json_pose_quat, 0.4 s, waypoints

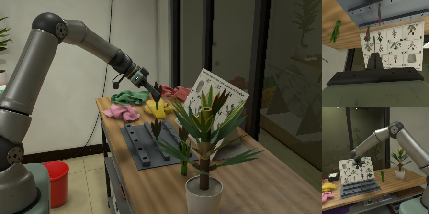R 585 355 243, 68 -25 -69, 24 96 -11, 2. Base. Camera 230 -918 703, 26 89 -37, 96 -29 -2
{"arm": {"position": [0.585, 0.355, 0.243], "rotation": [0.382, 0.091, 0.914, -0.100], "gripper": 0.002}, "base": [0.000, 0.000, 0.000]}

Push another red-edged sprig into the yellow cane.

{"arm": {"position": [0.585, 0.228, 0.327], "rotation": [0.354, 0.189, 0.897, -0.183], "gripper": 0.000}}
